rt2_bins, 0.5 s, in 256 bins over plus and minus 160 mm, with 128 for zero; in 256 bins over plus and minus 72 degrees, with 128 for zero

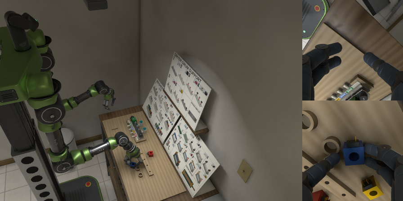R 457 -227 44, 0 1 -100, -82 58 0, 36, tips 0 -28 145, 12 25 147, -12 25 147. L 445 279 126, 0 0 -100, 83 56 -1, 33, tips 0 25 145, 12 -24 147, -12 -24 147. Base. Camera 172 -1090 1353, 31 70 -65, 92 -38 4

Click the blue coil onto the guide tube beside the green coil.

0 128 128 128 128 128 128 236 128 147 120 128 112 122 128 112 122 128 128 128 128 128 128 189 128 128 128 128 128 128 128 128 128 128 128 128
